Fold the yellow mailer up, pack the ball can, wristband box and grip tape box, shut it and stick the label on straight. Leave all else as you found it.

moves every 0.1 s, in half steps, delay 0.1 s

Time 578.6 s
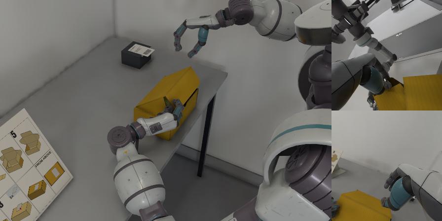C541 R525678545465592484413475543032t521532653i529584654m506584655e677667556 L515712502535502593414540532000t523451653i529432655m506437654e520739364

hold
hold
hold
hold
hold
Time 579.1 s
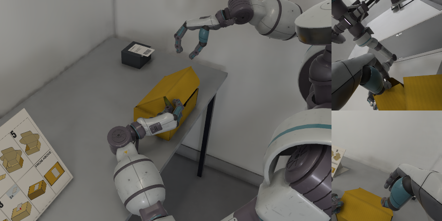C541 R526678544468593482412478542032t521532653i529584654m506584655e677666557 L515712502535502593414540532000t522451653i529432655m506437654e520738364

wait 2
R488516491496500492500t500498500i500503500m500502500e486470514
R480534484494502487500t500494500i500506500m500506500
R478536485492502487500t500491500i500509500m500509500
R479536488494502487500t500489500i500510500m500510500e459520513
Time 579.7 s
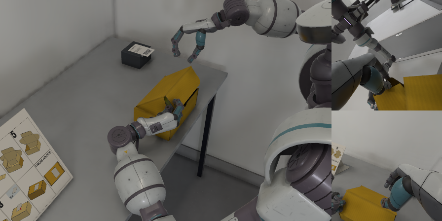C541 R524683542474594480411484543039t521528653i529588654m506588655e674660559 L515712502535502593414540532000t522451653i529432655m506437654e520738364

R481530489493502489500t500489500i500511500m500511500
R482534485492502487500t500489500i500511500m500511500
R481534487493502485500t500489500i500511500m500511500
R484536486493502485500t500488500i500511500m500511500
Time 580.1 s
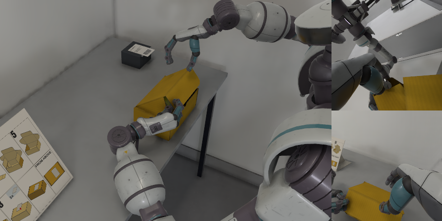C541 R520690539482595475411495545066t521515653i530601654m506602655e665667561 L515712502535502593414540532000t522451653i529432655m506437654e520739364

R486532486492500487500t500488500i500511500m500511500
R491528490495500490500t500488500i500511500m500511500
R495528492t500489500i500511500m500511500
R497528490t500491500i500508500m500509500
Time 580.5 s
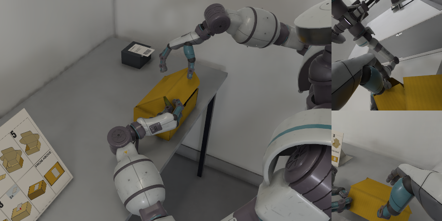C541 R517697537491595470411505545095t521500654i530616655m506616655e656675561 L515712502535502593414540532000t522451653i529432655m506437654e520739364

R497528490501500498500
R497526490499500497500
R496524492
R498522493499500497500
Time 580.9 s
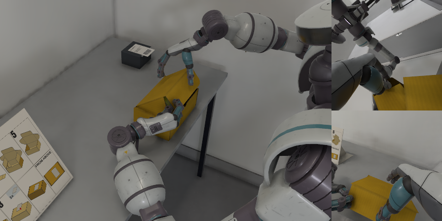C541 R517703535492595470411507545109t521493653i530622654m506622655e655678560 L515712502535502593414540532000t522451653i529432655m506437654e520739364

R498522493
R500520494
R501518496499500497500
R503514497
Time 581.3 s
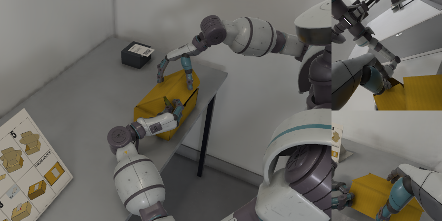C541 R517708533493595469411508545109t521493654i530622654m506623655e655681559 L515712502535502593414540532000t522451653i529432655m506437654e520739364

R503512497 Lt490466482m500499500
R503508499
hold
Lt490467483i499530485m501509494
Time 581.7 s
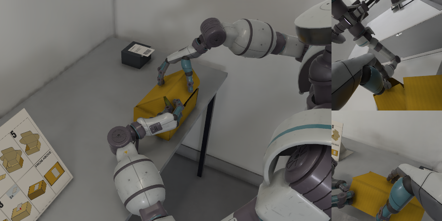C541 R517710533494595469411509545109t521493654i530622654m506623655e655681559 L515712502535502593414540532000t522451653i529432655m506436654e520739364

hold
Rt500501500i500497500m500498500 Lt490466483i499531484m500507496
Rt500505500i500494500m500496500
Rt500508500m500496500
Rt500503500i500495500m500500499
Rt500503500m500501500
